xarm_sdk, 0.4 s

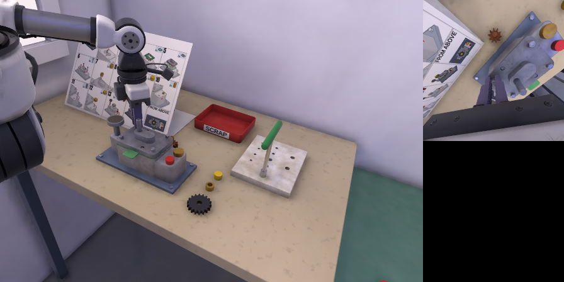R 622 117 102, 1 0 -100, -57 -82 0, 9. Base. Camera 124 -335 517, 74 34 -58, 47 -88 7
arm.set_servo_cartesian([622.0, 116.9, 102.1, -179.8, -0.2, -34.8])
arm.set_gripper_position(69)
base.move(0.0, 0.0, 0.0)

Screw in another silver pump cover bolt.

arm.set_servo_cartesian([620.9, 117.7, 101.0, -180.0, 0.0, -85.5])
arm.set_gripper_position(51)
base.move(0.0, 0.1, 0.0)
